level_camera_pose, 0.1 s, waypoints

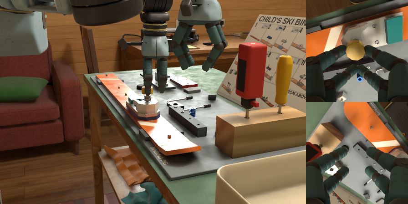R 95 131 692, 0 100 0, -91 0 42, 29, tips 18 -22 131, 19 22 131, -19 22 131, -19 -22 131. L 3 222 825, -1 100 0, -8 -1 100, 24, tips 19 17 131, 19 -23 131, -19 -6 130, -19 7 130. Base. Camera 1140, 0 30 95, 100 0 0
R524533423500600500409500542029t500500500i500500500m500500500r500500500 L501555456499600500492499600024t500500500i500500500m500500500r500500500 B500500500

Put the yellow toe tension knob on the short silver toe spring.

Ri500501500 L501556456500600500491500600032t500508500i500493500m500489500r500509500
